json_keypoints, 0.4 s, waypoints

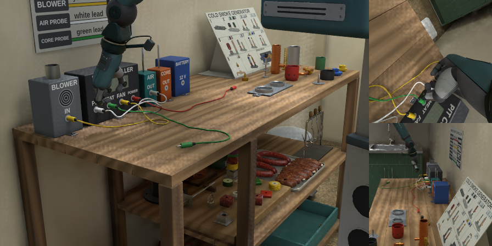R 558 311 896, 43 -41 -80, -13 85 -50, 14, tips 17 26 106, 17 68 108, 6 43 74. Base. Camera -511 832 1192, 78 -55 -30, -58 -81 -2
{"arm": {"points": [506.8, 360.2, 992.0, 560.6, 296.3, 904.2, 556.3, 325.4, 887.0], "thumb": [17.0, 26.3, 106.4], "index": [17.3, 67.6, 107.6], "middle": [6.4, 43.3, 73.6]}, "base": [0.0, 0.0, 0.000]}

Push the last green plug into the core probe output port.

{"arm": {"points": [482.7, 327.6, 1005.0, 507.6, 266.1, 903.6, 517.1, 296.8, 892.9], "thumb": [17.0, 26.5, 106.4], "index": [17.0, 67.7, 108.0], "middle": [6.4, 43.2, 73.7]}}
